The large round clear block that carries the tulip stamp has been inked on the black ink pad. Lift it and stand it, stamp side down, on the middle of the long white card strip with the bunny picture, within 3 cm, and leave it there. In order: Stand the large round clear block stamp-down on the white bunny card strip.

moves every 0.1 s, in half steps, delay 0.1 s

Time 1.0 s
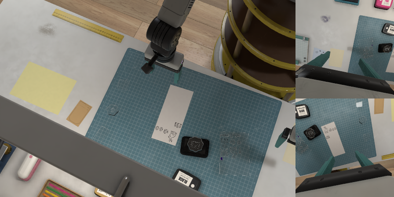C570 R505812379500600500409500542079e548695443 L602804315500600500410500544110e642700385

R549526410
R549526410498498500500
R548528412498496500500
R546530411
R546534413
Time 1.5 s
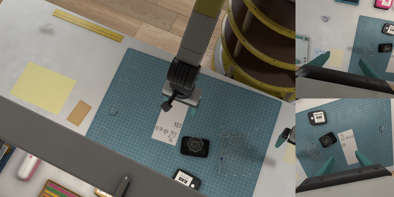C570 R518820354500600500408500540079e551707425 L602804314500600500410500544110e642700385

R546540415500498502500
R540542427
R532544444498498500500
R519538466
R508530485
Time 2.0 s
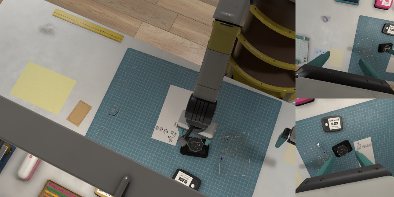C570 R528830335500600501408500539079e557724409 L602804314500600500410500544110e642700385

R503518494
R502506500
hold
hold
hold
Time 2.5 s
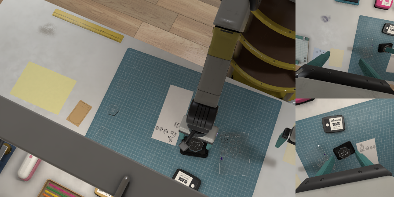C570 R529835332500600500408500539079e557727407 L602804314500600500410500544110e642700385

hold
hold
R501496504
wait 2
R502502502
R502518502
R502534502
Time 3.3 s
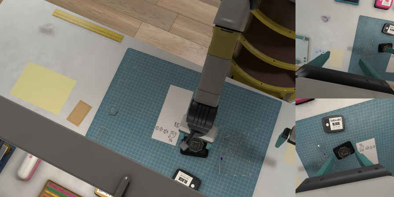C570 R529835333500600500408500539079e557727407 L602804314500600500410500544110e642700385

R502540502
R502538502
R502530502
R502520502
hold
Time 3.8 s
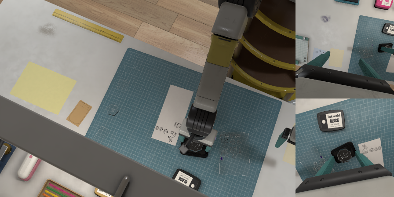C570 R530845333500600500408500539079e556733405 L602804314500600500410500544110e642700385

hold
R500498502500500500462
hold
hold
R502498502
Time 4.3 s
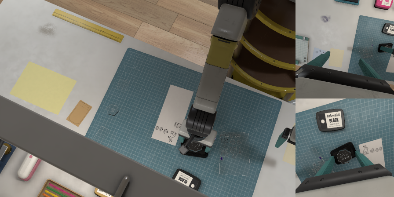C570 R530846332500600500408500539079e556734405 L602804314500600500410500544110e642700385

hold
hold
hold
hold
R499484506
R496468512
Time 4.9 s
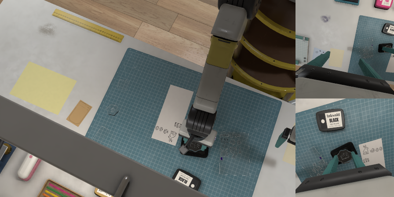C570 R530846333500600500408500539050e556734405 L602804314500600500410500544110e642700385

R486458526
R476456543
R461464565
R450478582
R448498588
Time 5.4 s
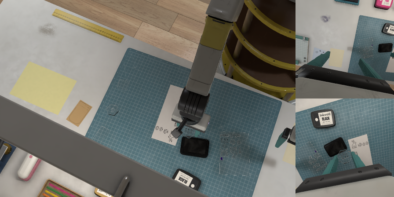C570 R522836344500600500408500539050e553722412 L602804314500600500410500544110e642700385

R450516584
R461530567
R474538545500500502500
R487536524
R494528511
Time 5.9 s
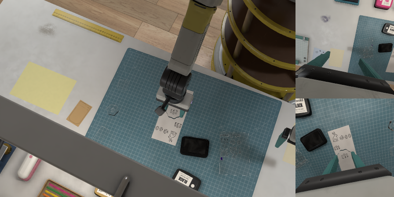C570 R512843362500600500408500539050e545717422 L602804314500600500410500544110e642700385

R499512504
R502502502
hold
hold
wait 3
R502496498
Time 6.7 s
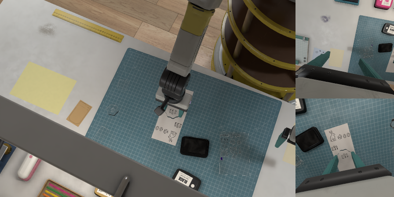C570 R511846363499600500408500539050e544719421 L602804315500600500410500544110e642700385

hold
R502498500
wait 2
R502508502
R502516502
R500516502
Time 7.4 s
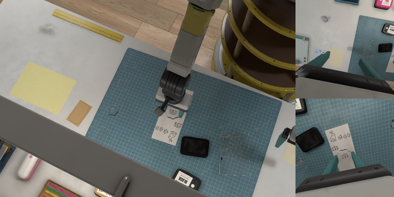C570 R511846362500600500408500539050e544720421 L602804315500600500410500544110e642700385

R502512502
R502508502
R502504500
hold
hold
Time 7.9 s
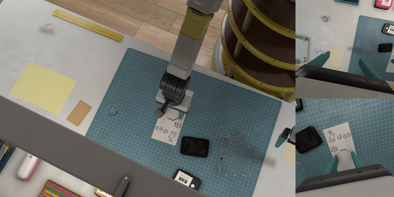C570 R511850362500600500408500539050e543722420 L602804315500600500410500544110e642700385

R502500502
hold
R502500502500500500530
hold
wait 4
R500494500
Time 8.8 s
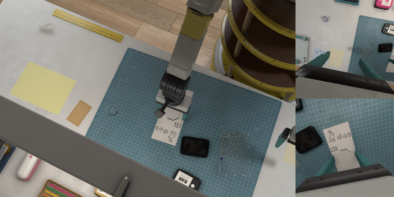C570 R511850362500600500408500539077e543722420 L602804314500600500410500544110e642700385

R500478500
R502458502
R502436502
R502422500
R502420500
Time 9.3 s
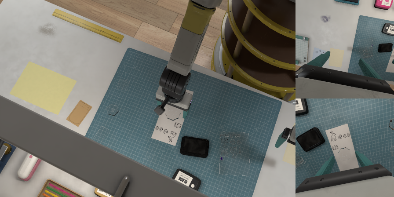C570 R511842362499600500408500539080e545717422 L602804315500600500410500544110e642700385

R502428502
R500444502
R500460502
R502478502
hold
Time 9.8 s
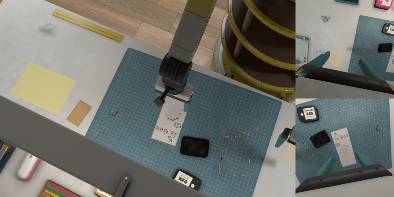C570 R511825362499600500408500539080e548708427 L602804315500600500410500544110e642700385

hold
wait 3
R500500502
hold
hold
hold
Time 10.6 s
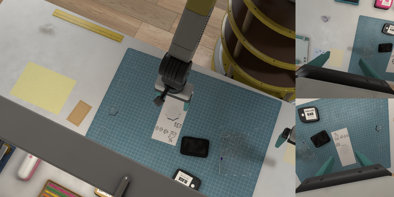C570 R511824362500600500408500539080e548707427 L602804315500600500410500544110e642700385

R502498502
hold
hold
hold
hold
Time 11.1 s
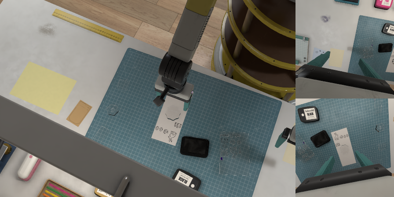C570 R511824362500600500408500539080e548707427 L602804315500600500410500544110e642700385

hold
hold
hold
hold
hold
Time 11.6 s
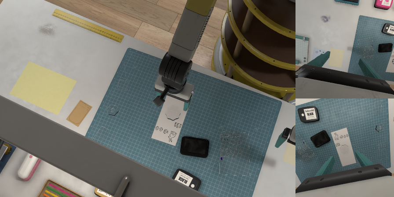C570 R511824362500600500408500539080e548707427 L602804314500600500410500544110e642700385

done
